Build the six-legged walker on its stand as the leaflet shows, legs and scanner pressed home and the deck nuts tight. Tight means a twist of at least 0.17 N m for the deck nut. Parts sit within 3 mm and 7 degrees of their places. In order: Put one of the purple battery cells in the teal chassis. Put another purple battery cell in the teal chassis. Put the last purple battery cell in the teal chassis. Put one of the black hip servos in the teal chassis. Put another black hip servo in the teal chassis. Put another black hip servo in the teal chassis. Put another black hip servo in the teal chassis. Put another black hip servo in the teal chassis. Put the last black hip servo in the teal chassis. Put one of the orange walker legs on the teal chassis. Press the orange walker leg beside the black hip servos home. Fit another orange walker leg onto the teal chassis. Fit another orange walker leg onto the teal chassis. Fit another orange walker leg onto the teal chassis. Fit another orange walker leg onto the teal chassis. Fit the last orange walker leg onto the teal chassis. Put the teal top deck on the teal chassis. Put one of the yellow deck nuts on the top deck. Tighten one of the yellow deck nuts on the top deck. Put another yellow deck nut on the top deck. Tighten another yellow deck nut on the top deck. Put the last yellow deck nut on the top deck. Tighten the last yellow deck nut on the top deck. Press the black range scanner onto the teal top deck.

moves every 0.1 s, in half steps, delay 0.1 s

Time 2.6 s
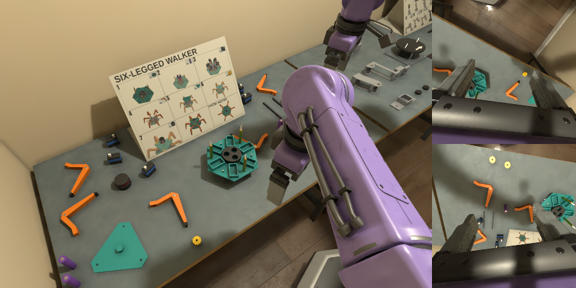C550 R574606396500600500438500422094e656536407 L532611318500600500438500422094e539552235

hold
R500506500 L500504500
R500518500e500518500 L500518500e500518500
R500536500e500536500 L500538500e500536500
R500554500e500552500 L500556500e500552500
R500564500e499558502 L500564500e498558499
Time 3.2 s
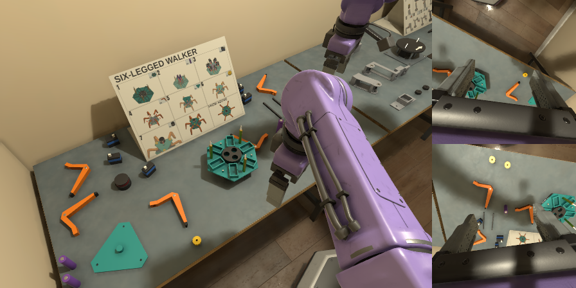C550 R574609396500600500438500422094e655539407 L532614318500600500438500422094e539554235

R500562500e499558502 L500562500e498558499
R500556500e499556502 L500556500e498556499
R500546500e501550498 L500546500e500550500
R500534500e503544497 L500534500e503544499
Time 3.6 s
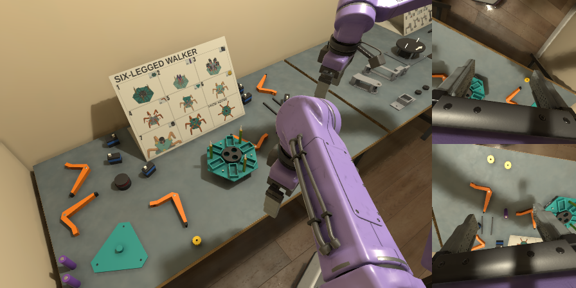C550 R573620396500600500438500422094e655549407 L532625318500600500438500422094e539564235

hold
hold
hold
hold
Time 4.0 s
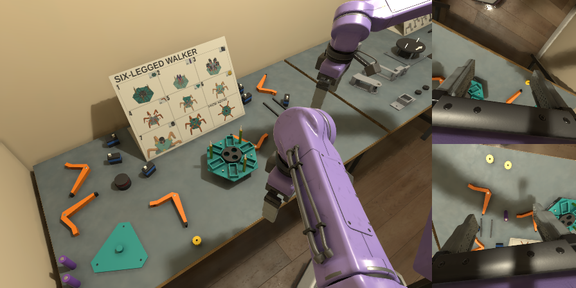C550 R573624396500600500438500422094e656554407 L532629318500600500438500422094e539570235

hold
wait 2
R501502503500502500500
R501502504501506503500
R501504509503510503500
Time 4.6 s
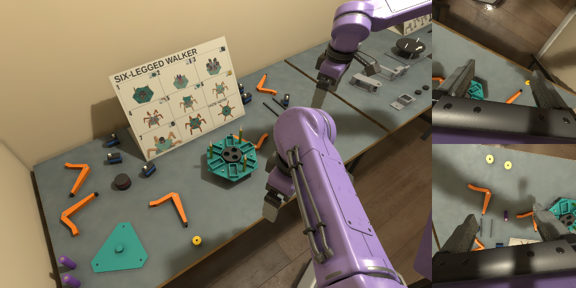C550 R573624396500600500438500422094e655554407 L532629318500600500438500422094e539570235

R500504513504514506500
R500506519504520506500
R498506523504526508500e513508511
R500508525505532510500e516510514
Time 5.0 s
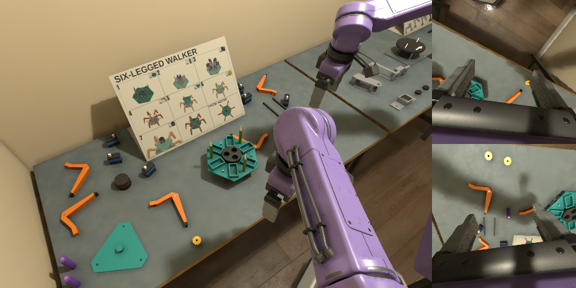C550 R573625398497600502432500427094e657554407 L532630318500600500438500422094e539570235

R498508529506536513500e519510517
R498510531505540515500e522508516
R496510535504544518500e524510517
R496510535503548520500e528512516
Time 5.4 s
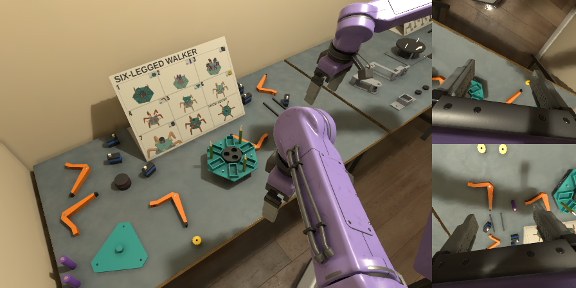C550 R573626403491599506418496443094e660556410 L532629318500600500438500422094e539570235

R496510537502552524500e530514517
R497510537501556526500e532516518
R496510537498558529500e533518520
R496508535495560532500
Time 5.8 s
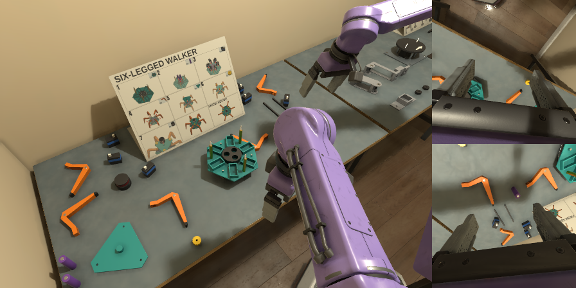C550 R572628409481597512406485470094e665558413 L532630318500600500438500422094e539570235

R495508532490562535500
R494506530487564538500
R493504527482564540500
R490502522478562543500
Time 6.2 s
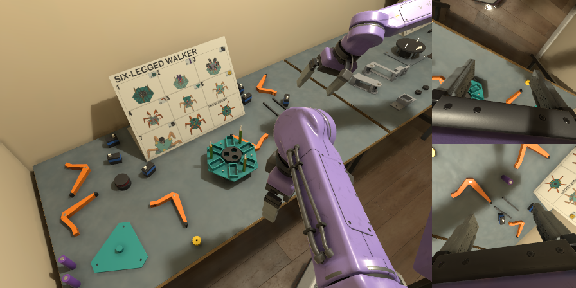C550 R571630415467593517406466507094e671561416 L532629318500600500438500422094e539570235

R479492518478556550500
R455468514480544563500
R427434504485526578500
R412402486486508588500e529528514
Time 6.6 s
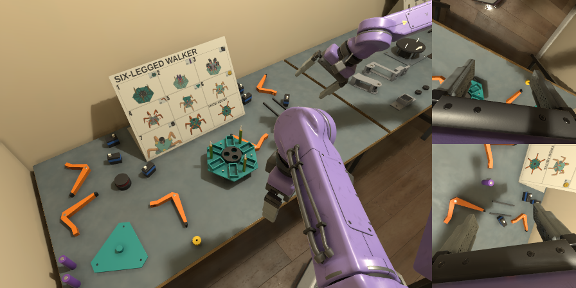C550 R568628419448582521428444542094e678566419 L532629318500600500438500422094e539570235

R412380456485488590500e526524511
R424368422485464586500e522522510
R444370389490442577500e516522510
R470380364498426565500e509520510
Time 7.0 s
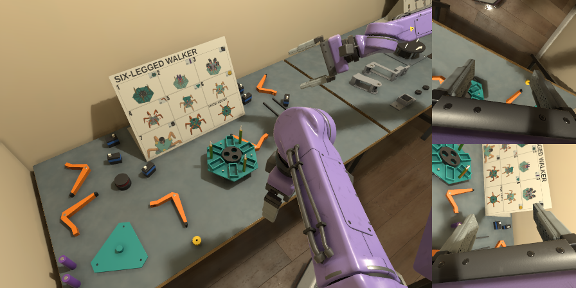C550 R553610413413547513464420547094e682570421 L532630318500600500438500422094e539570235

R498406349503418552500
R528434342508412537500e503520510
R556466348513412524500e503520510
R579502360521412507500e502518507
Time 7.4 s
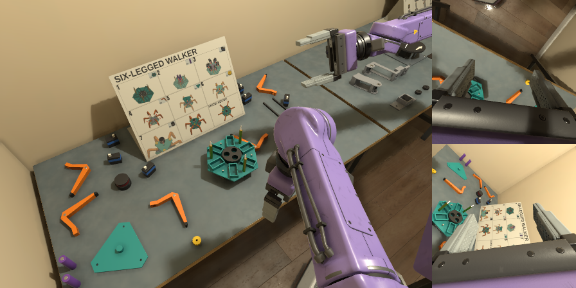C550 R550592389406516471475409533094e683573422 L532630318500600500438500422094e539570235

R595532381527416495500e499520508
R604560405535420485500e499516508
R608580434542428477500e498514506
R608596466549438469500e498512506
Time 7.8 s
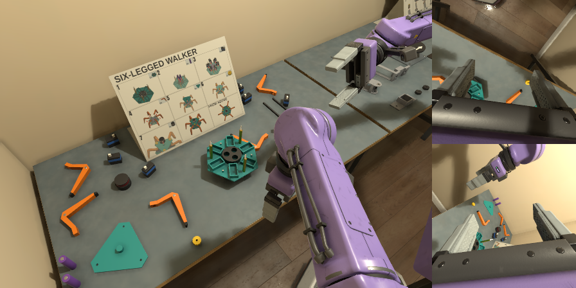C550 R565595366431523431465406504094e684576424 L532629318500600500438500422094e539570235

R603604496555448464500e501510504
R595606525558458463500e498510506
R586602550562466463500e497506503
R575592569563476465500e497508503
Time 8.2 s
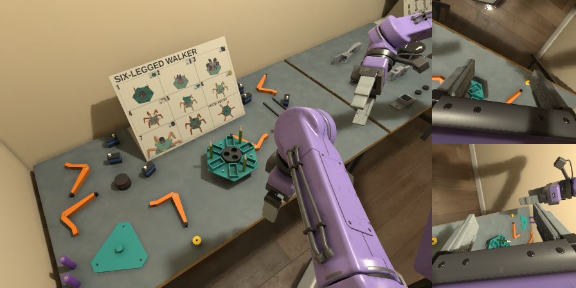C550 R583612363463555425453420464094e685578425 L532629318500600500438500422094e539570235

R566582583564484468500e499506502
R555570591563490471500e497506503
R547556595560494474500e495506502
R538542596557498478500e495504502
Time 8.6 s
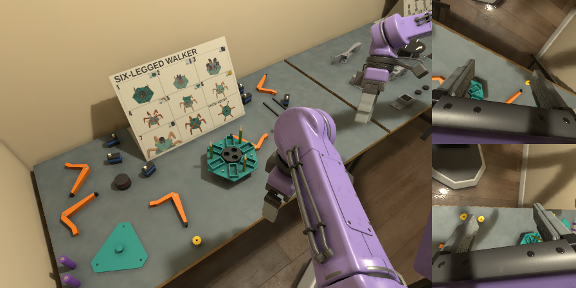C550 R595627376484584449445449433094e686580425 L532629318500600500438500422094e539570235

R531530594553502481500e497504501
R524520587548504485500e497502501
R520514577543504487500e497502501
R515506565537504492500e497502501
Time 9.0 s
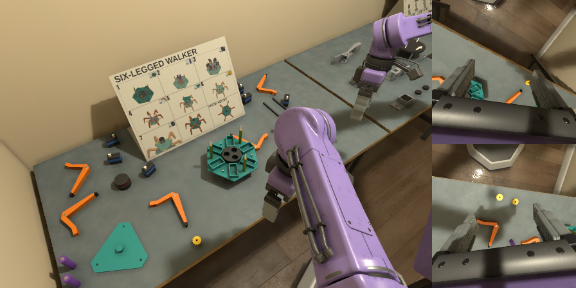C550 R602634393495597478440479422094e685581426 L532630318500600500438500422094e539570235

R511504553530502494500e498498499
R508500539523502495500
R505500527514502496500
hold
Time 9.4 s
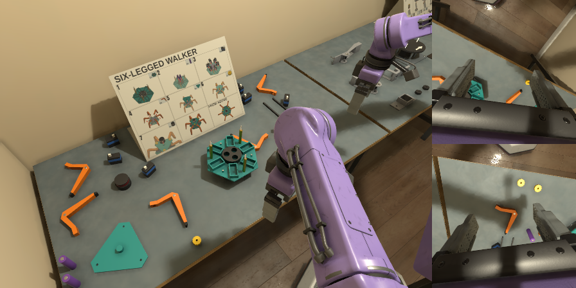C550 R604634403499600497438497421094e685581426 L532630318500600500438500422094e539570235

hold
hold
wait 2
L497500503503498503500
L490502509506498506500
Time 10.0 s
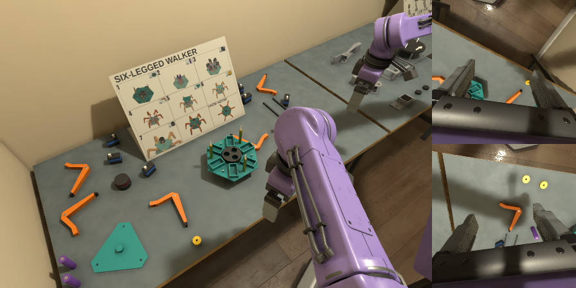C550 R604634404500600500438500422094e685581425 L532630318500600500438500422094e539570235

L482504515509496510500
L473506522514494514500
L465506528519492517500e501504492
L458504536527490520500e503504492
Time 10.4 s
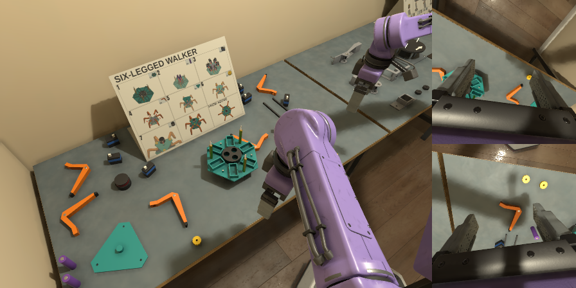C550 R604634404500600500438500422094e685581425 L529630321494600506440501420094e539571234

L452500545533488522500e502506488
L450494552538488524500e500510487
Re499506502 L446486562544488526500e500512489
L446476570550488526500e500512489
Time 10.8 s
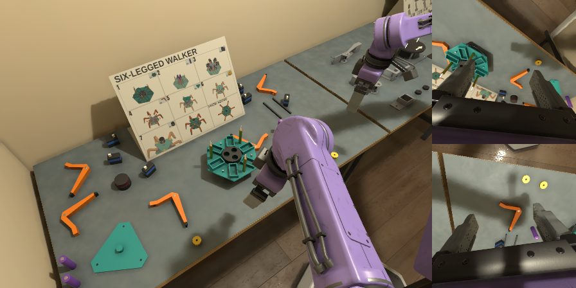C550 R604634404500600500438500422094e685581426 L520630329480595524445509417094e539572233

L449464579556488526500e498514489
L455450586564490523500e497514490
L466436590569494520500e497514490
L480424593574500513500e497514490
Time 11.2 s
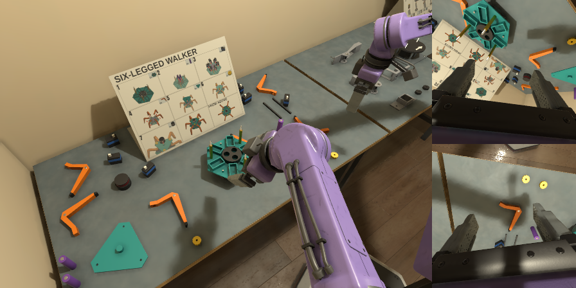C550 R604634404500600500438500422094e685582426 L512624343464578552448529420094e539573232

L500416591578508508500e496516492
L524410587578518502500e496516492
L551410577576530495500e495518490
L577414563570542489500e496518494
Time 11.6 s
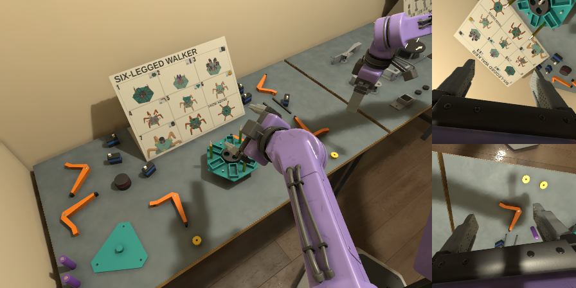C550 R604634404500600500438500422094e685582426 L512609359465546582443559442094e538575231

L602424549560554481500e494518492
L623438531548564477500e496518492
L641452509537572475500e496518494
L653476488520578473500e495516496
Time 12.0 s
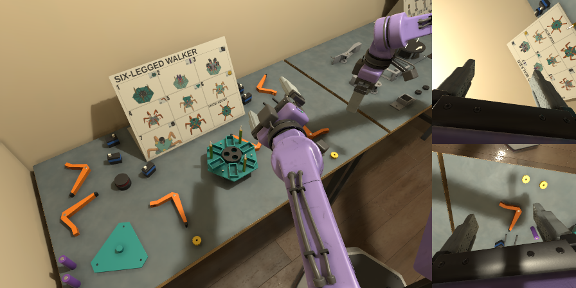C550 R604634404500600500438500422094e685582426 L530597367497516599440578485094e537578230

L658498467502582475500e494514498
L652524448483580477500e494512500
L637546432466576484500e495510502
L613566419452570492500e494506504
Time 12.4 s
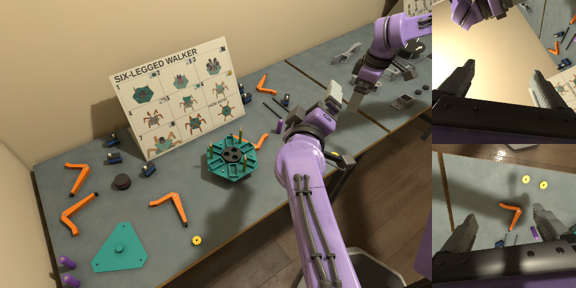C550 R604634404500600500438500422094e685582426 L556597361544513589452587511094e537580229

L586580412441560500500e495504509
L559588411433548510500e494502511
L531592413428534519500e494500511
L504590417427522527500e495496513
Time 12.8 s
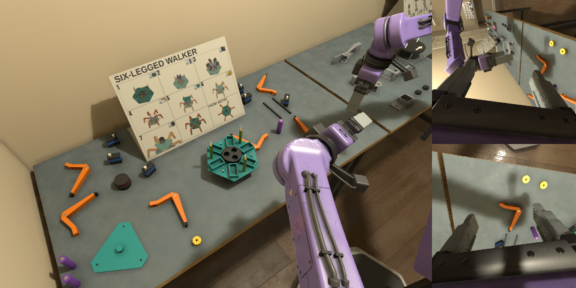C550 R604634404500600500438500422094e685582426 L571610346569539560453588497094e536581230

L479586422427510533500e493498514
L460580428431500539500e494498517
L442570435436492543500e493500514
L431560442442484545500e495498513
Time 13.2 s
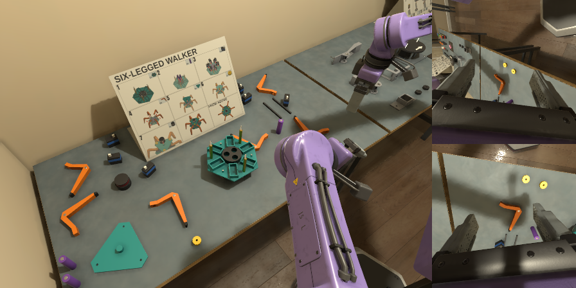C550 R604634404500600500438500422094e685581426 L567625333561572533437569465094e535581231

L422548449447480547500e493500513
L418538456456476548500e496498511
L418526462462474546500e497498509
L420516468469474544500e497498508
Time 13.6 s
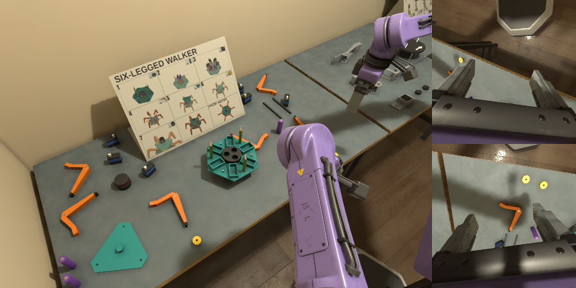C550 R604634404500600500438500422094e685582426 L554633324536592514428537441094e534582233

L427508472477474541500e499496508
L435504479480478538500e496498505
L445500483487480531500e498500506
L455498488489484526500e496502505
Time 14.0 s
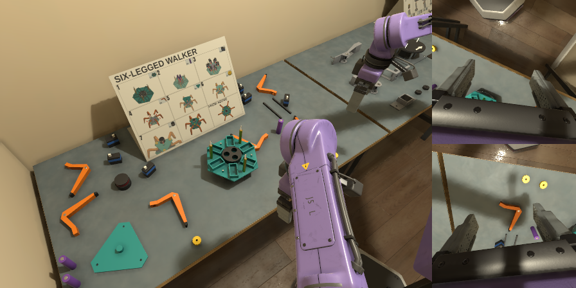C550 R604634404500600500438500422094e685582426 L542635320512599504433511427094e534581234

L467496491493488519500
L479496495495492513500
hold
hold
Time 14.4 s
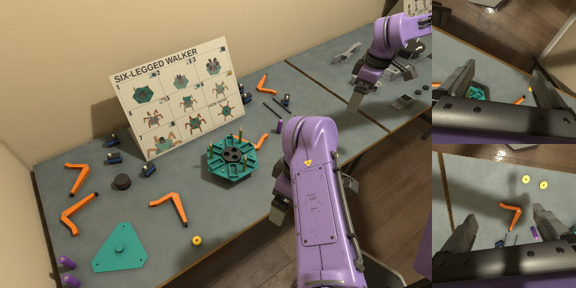C550 R604634404500600500438500422094e685582426 L536634318501600500438501422094e533582234

hold
hold
B500500505
B500500517
B500500532
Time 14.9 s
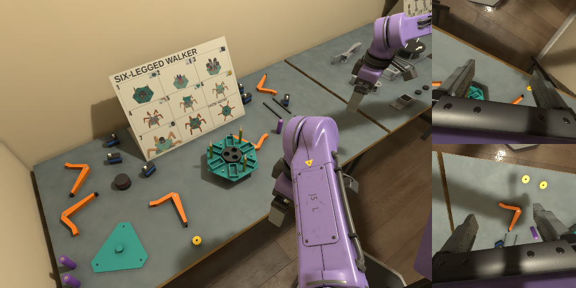C550 R603634404500600500438500421094e685582426 L536634317500600500438500421094e534581234

R497498497 L499500497 B500500546
L498502495 B500500557
B500500567
R498500499 B500500574
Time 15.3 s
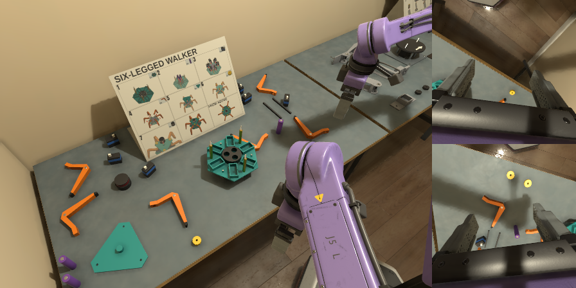C550 R589634397500600500450500414094e670581429 L534634302500600500450500414094e542581221

B500500578
L501498498 B500500579
L501498498500498500500 B500500576
B500500572
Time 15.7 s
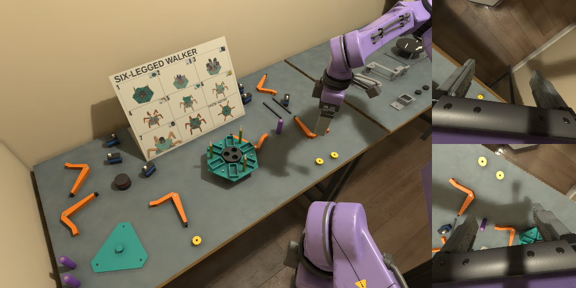C550 R569634381500600500470500405094e640581431 L536634276500600500470500405094e562581200

B500500564
L501500503 B500500554
R502500501 B500500541
B500500528
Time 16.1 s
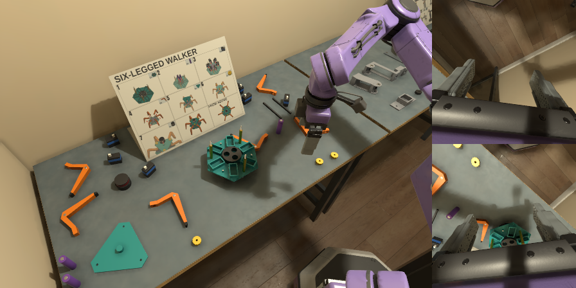C550 R556634366500600500487500401094e616581427 L542634257500600500488500401094e582581185

R501500503 B500500514
R502500505 L499500504500502500500 B504500504
B513500499
B525500499
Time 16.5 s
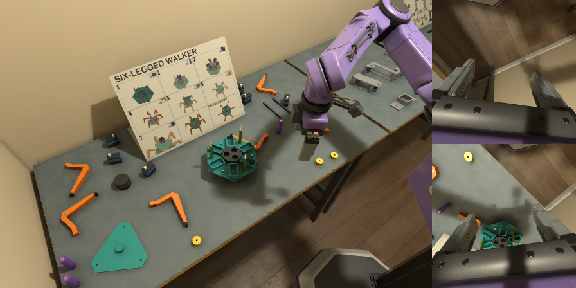C550 R553634363500600500491500400094e609581425 L543634253500600500491500400094e588581182

B537500499
B547500499
B556500500
B562500500
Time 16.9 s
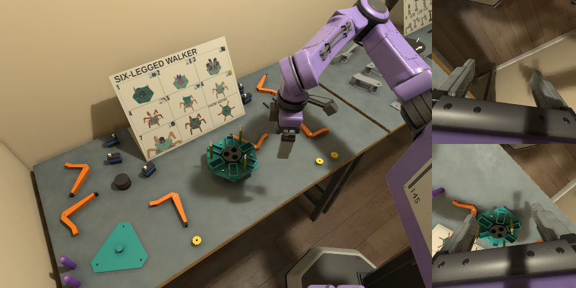C550 R537634364500600500491500400094e596582427 L527634255500600500491500400094e574581183

R498500499 B567500500
B569500500
B570500500
B568500500
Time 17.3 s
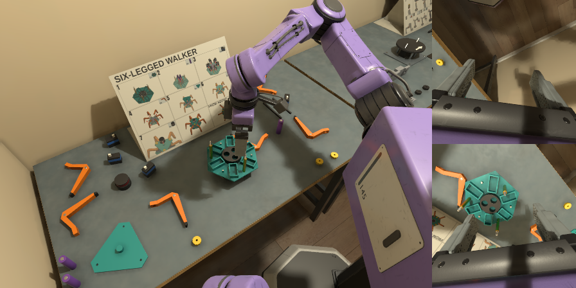C550 R509634367500600500491500400094e569581429 L499634257500600500491500400094e547581186

B564500500
B558500500
B551500500
B541500500
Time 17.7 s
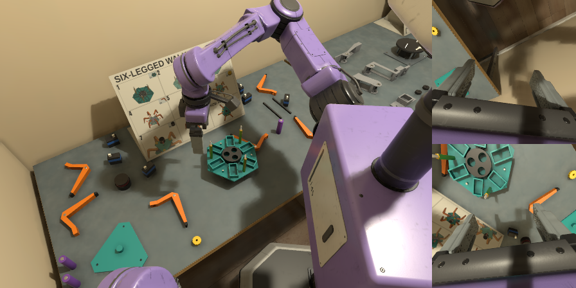C550 R483635369501600500491500400094e542581431 L473635260501600500491500400094e520581188

B531500500
B519500500
B508500499
B501500494
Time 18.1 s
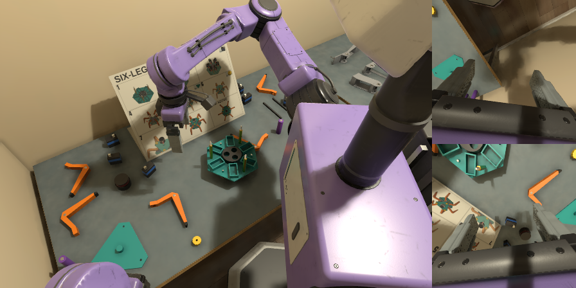C550 R471635370501600500491500400094e529581433 L462635261501600500491500400094e507581189

B499500484
B499500472
R499502504 L497500503 B500500461
B500500451
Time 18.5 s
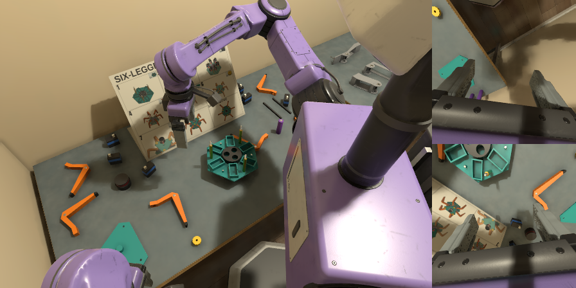C550 R476634375500600500486500401094e534581434 L460634266500600500485500401094e502581192

B500500442
B500500435
R504498501 B500500428
L499500502 B500500423
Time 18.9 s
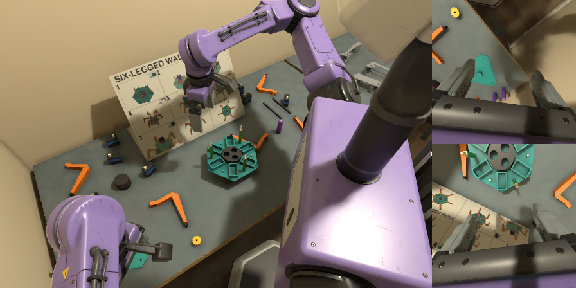C550 R489634390500600500469500405094e554582438 L455634285500600500469500405094e484581204

B500500419
L501500503 B500500417
B500500416
B500500416
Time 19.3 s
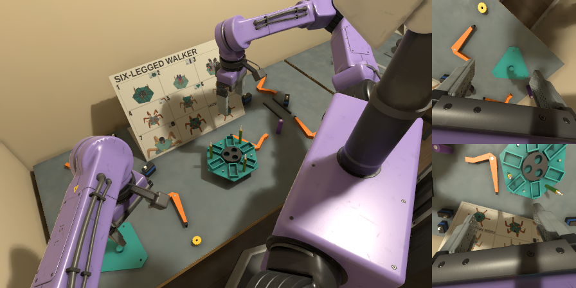C550 R511634406500600500448500415094e585582437 L453634312500600500448500415094e463581226

B500500418
B500500422
B500500428
B500500435
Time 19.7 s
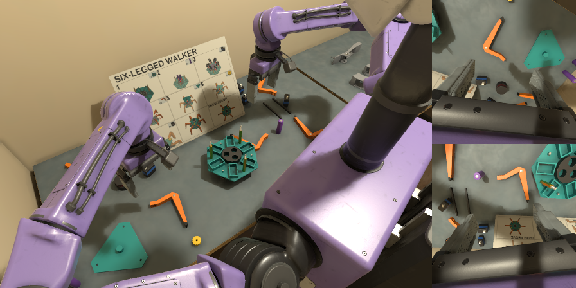C550 R535634416500600500430500429094e615582429 L457634338500600500430500429094e447581252

B500500443
B500500452
R498500499 L499500497 B500500462
B500500472
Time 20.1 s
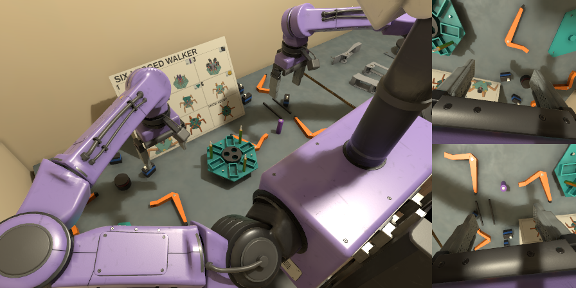C550 R553634420500600500419500441094e635582420 L464634355500600500419500441094e440581273

B500500483
R496500499 L499500497
hold
hold
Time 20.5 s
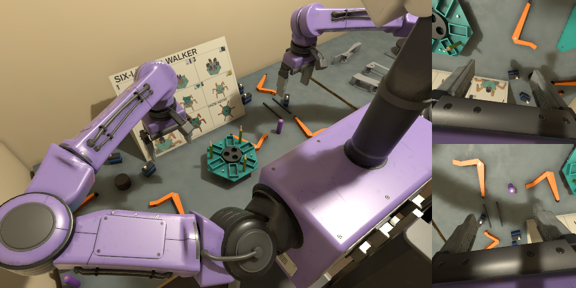C550 R557634420500600500417500444094e641582416 L466634359500600500417500445094e438581280

hold
hold
L478508479500486500460
L452518456500472500460
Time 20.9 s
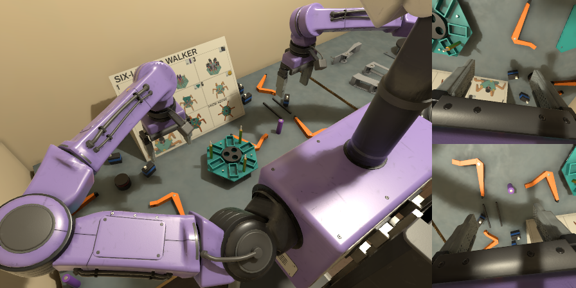C550 R557634420500600500417500444094e641581416 L466634359500600500417500444093e438581280

L424530427500454500465
L409536410500444500500
L397542400500436500500
L394542399499434502500
